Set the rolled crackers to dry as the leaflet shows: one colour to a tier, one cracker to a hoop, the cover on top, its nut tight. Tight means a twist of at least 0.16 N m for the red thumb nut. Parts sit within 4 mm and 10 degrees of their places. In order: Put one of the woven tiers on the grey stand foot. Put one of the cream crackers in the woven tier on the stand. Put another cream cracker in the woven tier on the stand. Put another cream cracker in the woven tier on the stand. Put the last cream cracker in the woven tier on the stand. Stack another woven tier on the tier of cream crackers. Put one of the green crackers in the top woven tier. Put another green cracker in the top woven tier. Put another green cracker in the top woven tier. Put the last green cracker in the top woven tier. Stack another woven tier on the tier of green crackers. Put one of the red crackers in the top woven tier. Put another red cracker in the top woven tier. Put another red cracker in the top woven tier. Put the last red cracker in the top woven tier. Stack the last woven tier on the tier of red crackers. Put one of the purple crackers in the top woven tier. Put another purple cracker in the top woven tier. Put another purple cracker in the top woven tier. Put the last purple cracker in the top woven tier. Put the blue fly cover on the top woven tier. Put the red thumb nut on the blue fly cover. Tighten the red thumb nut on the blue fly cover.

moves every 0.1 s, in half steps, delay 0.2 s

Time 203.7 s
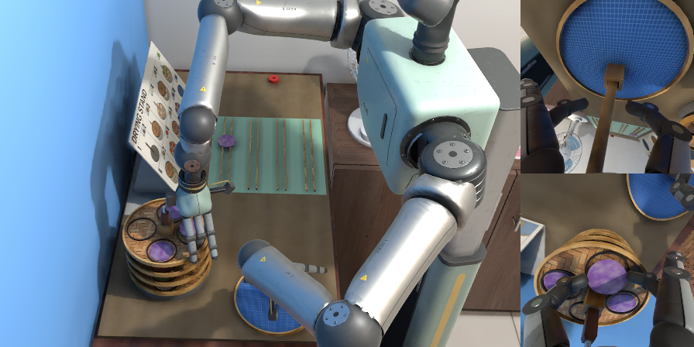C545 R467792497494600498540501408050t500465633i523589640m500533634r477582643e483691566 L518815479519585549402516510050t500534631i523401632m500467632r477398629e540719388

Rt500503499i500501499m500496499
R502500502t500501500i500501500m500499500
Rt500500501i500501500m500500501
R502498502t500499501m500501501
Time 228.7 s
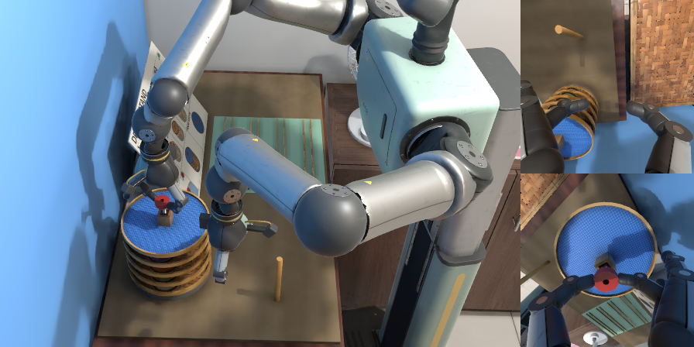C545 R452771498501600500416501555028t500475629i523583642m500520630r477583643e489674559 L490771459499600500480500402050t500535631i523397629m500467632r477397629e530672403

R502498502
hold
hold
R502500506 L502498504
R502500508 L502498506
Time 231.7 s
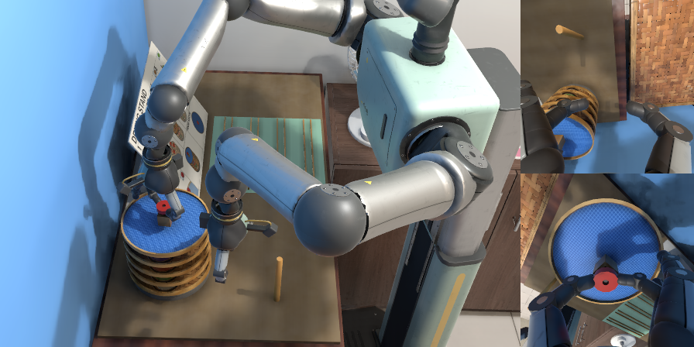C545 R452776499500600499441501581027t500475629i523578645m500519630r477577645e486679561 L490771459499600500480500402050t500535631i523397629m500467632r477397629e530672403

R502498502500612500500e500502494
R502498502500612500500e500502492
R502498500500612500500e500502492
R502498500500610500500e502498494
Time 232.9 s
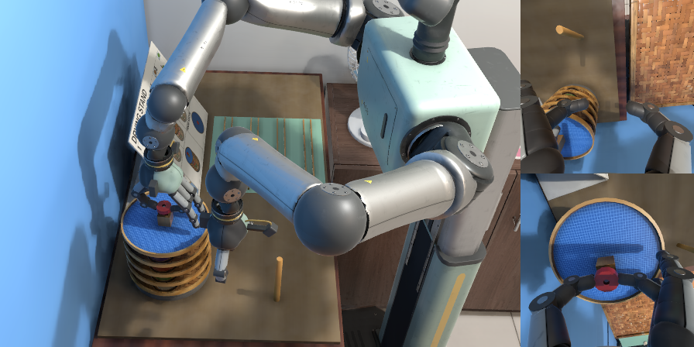C545 R453776498500600500596500471026t500476629i523577645m500520630r477577645e486681561 L490771459499600500481500402050t500535631i523397629m500467632r477397629e530672403

R500498502500610500500e500504494
R498498502500612500500e502500492
R498496502500610500500e500504492
R498496502500612500500e500504494
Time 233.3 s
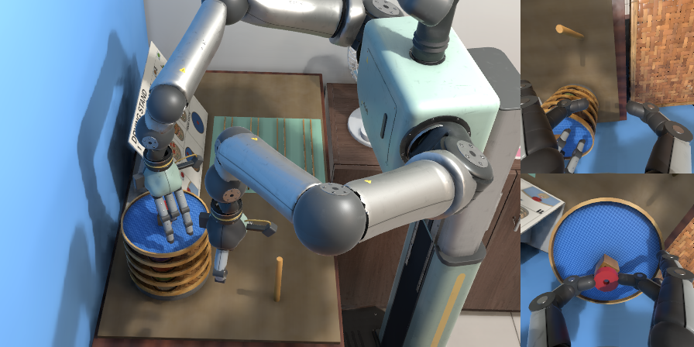C545 R453776498500600501543500410026t500476629i523577645m500520630r477577645e486681561 L489771459499600500481500402050t500535631i523397629m500467632r477397629e529672404

R498498502500614500500e500504494
R498498502500612502500e500504494
R498498502500610502500e502498494
R500496504500610500500
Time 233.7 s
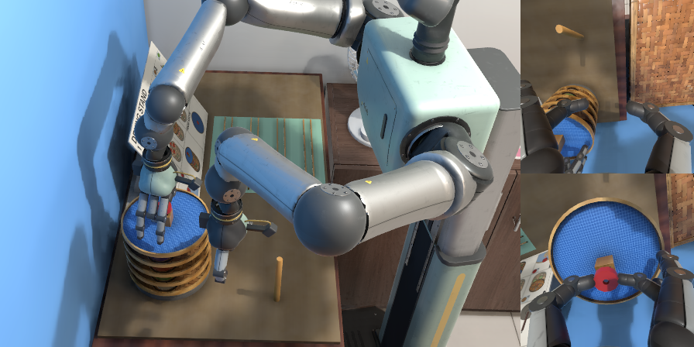C545 R452776498501600500462501407026t500476629i523577645m500520630r477577645e486681560 L490771459499600500480500402050t500535631i523397629m500467632r477397629e530672404

R500496504500590500500
R500498504500566500500t500505498m500492496e496516500
R502498504500534500500t500502499m500497499
R502498504500504500500t500500499m500501500
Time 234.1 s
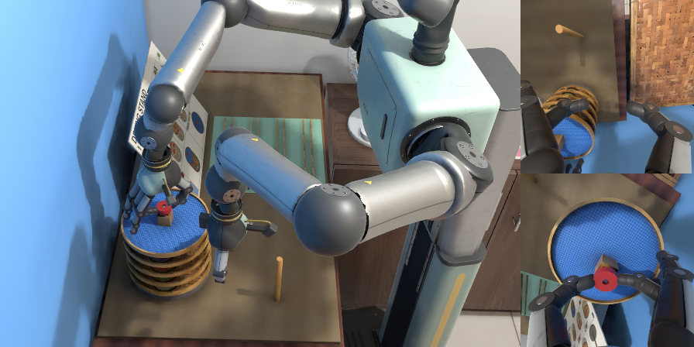C545 R452776498501600500408501460026t500475629i523577645m500519630r477577645e485683561 L489771459500600500481500402050t500535631i523397629m500467632r477397629e530672404

R502498502500488500500t500499500
R502498502500480500500m500501500
R502498502500464500500t500499500
R502498502500446500500t500497500i500502499m500503500r500502499
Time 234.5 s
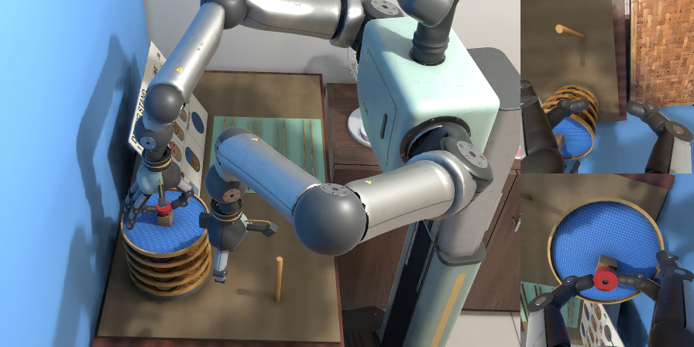C545 R452776498501600500405501470029t500474629i523577645m500521630r477577645e485684561 L490771459499600500481500402050t500535631i523397629m500467632r477397629e530672403

R502498502498422500500t500495500i500510495m500507500r500509495e506482490
R504498500498400500500i500514492m500507500r500514493
R504498500500392500500t500498500i500516490m500504500r500518489e512472484
R504498502500390500500t500501500i500513491m500501500r500514491
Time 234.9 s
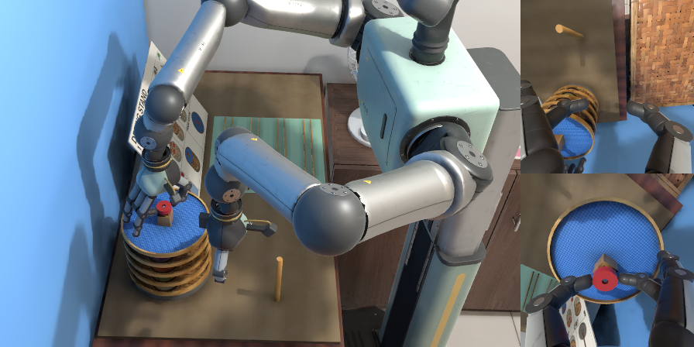C545 R452776498501600500424501435035t500471629i523580644m500524631r477580644e486681560 L489771459500600500481500402050t500535631i523397629m500467632r477397629e530672403

R504498502500392500500t500502500i500510493r500510492
R504498502500392500500i500507494r500507495e514474484
R504498504500392500500i500505496
R502498504500390500500t500501500e508486490
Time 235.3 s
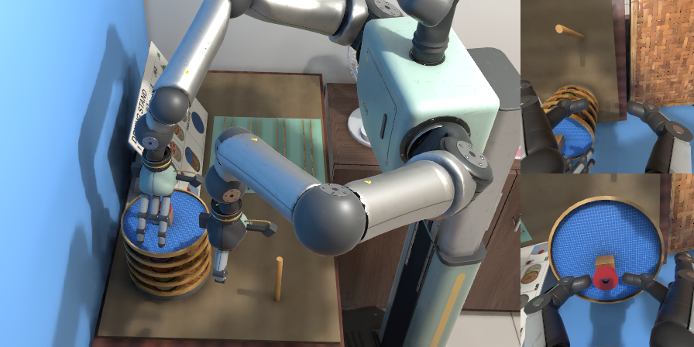C545 R452776498500600501494501400040t500470629i523597634m500528631r477598633e488675558 L490771459500600500481500402050t500535631i523397629m500467632r477397629e530672404

R504498504500390500500i500502498e500500496
R504500504500392500500e500502498
R504500504500392500500e500502498
R504498502500392500500e498506498
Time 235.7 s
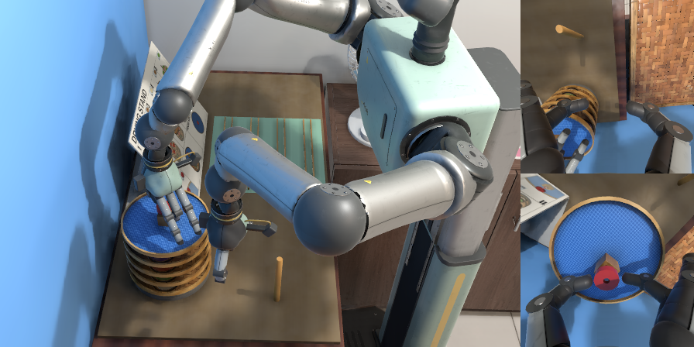C545 R452776498500600501569501427039t500471629i523602630m500528631r477602630e490671557 L490771459499600500481500402050t500535631i523397629m500467632r477397629e530672403

R502498502500392500500r500500499e498508500
R502498504500394500500
R502498504500392500500r500501499e502500496
R502496502500390500500e498506498
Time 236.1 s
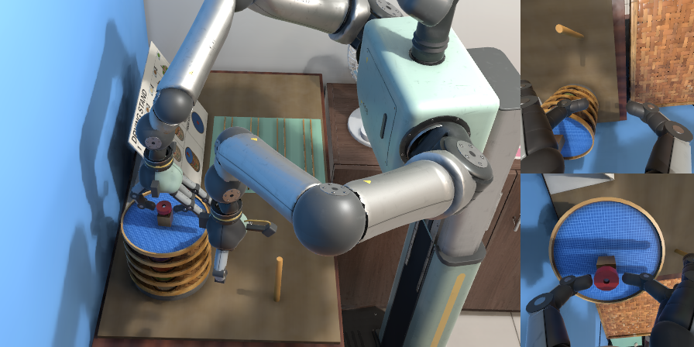C545 R453776498499600500600501500039t500471629i523602629m500528631r477602630e490671557 L489771459500600500480500402050t500535631i523397629m500467632r477397629e530672404

R500498504500392500500e498506498
R500500504500392500500e500502496
R502500504500390500500e498506498
R502498502500390500500e496510498
